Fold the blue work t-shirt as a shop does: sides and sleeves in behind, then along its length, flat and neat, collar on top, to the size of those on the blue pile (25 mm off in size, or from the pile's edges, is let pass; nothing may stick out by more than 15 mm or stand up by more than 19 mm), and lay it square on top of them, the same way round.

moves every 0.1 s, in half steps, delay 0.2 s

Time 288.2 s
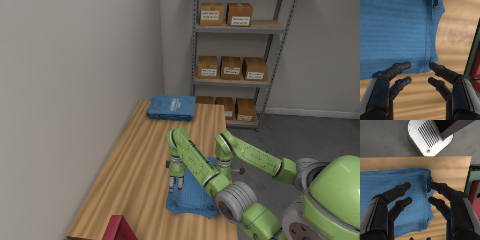C536 R542691382498598483488483402036t518474647i518526646m482526647r482474646e614645366 L495692388498598483488483402036t518526646i518474646m482474646r482526646e542639337

hold
L501498498
hold
hold
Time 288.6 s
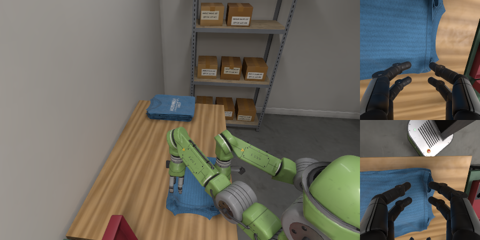C536 R541691383498598483488483402036t518474647i518526646m482526647r482474646e613645366 L495691389498598483488483402036t518526646i518474646m482474646r482526646e542639337

hold
hold
R499502494503500500500t500499500i500501500m500501500r500499500 L502502494503500500500t500501500m500499500r500501500
R496508489506500499500t500497500i500503500m500503500r500498500 L500506487506500499500t500503500i500498500m500498500r500502500
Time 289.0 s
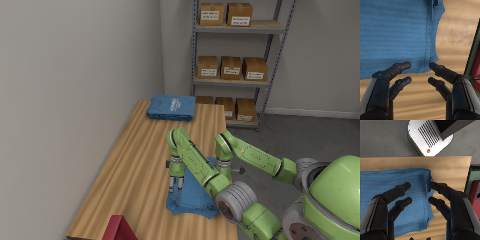C536 R541691383498598483488483402036t518474647i518526646m482526647r482474646e613645366 L495691389498598483488483402036t518526646i518474646m482474646r482526646e542639337

R493514484510500500500t500498500r500498500 L498512480511500499500r500502500
R489520478514500499500t500498500r500497500 L498520477514500499500t500503500i500497500m500497500r500503500
R488526477517500498500t500497500i500503500m500503500r500497500 L499526473517500498500t500503500i500497500m500497500r500503500
R488528477520500498500 L497528475518500497500i500497500m500497500r500503500
